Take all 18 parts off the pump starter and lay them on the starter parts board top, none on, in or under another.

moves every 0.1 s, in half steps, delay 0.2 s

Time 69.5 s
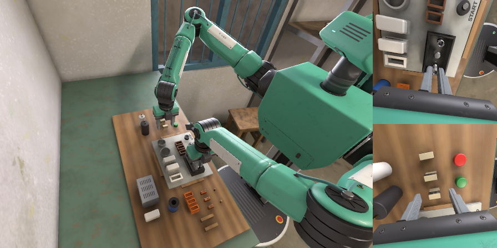C546 R494672408500600500592500540064e520573486 L531665351500600500592500540012e575579275

R508462483 L504444500
R510472467 L502448496
R513486453 L503462488
R515496437 L498478468e514486484
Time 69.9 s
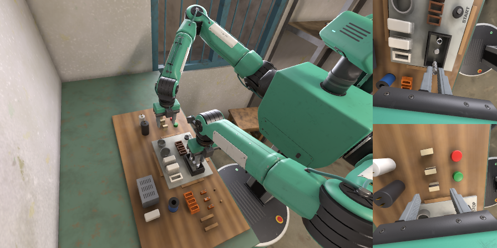C546 R495665405500600500592500540064e521571486 L531655351500600500592500540012e577575274

R519498424 L494490447
R520498418 L491500424
R520498418e467488420 L489502408
R520498418e471492420 L485498402
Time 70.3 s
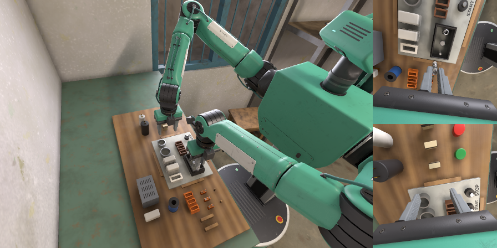C546 R498665391500600501592500540064e515564472 L530652343500600500592500540012e580571270

R517498419e475490417 L483496399
R517498419 L482498397
R517498419 L480502397
R519498420 L480518395
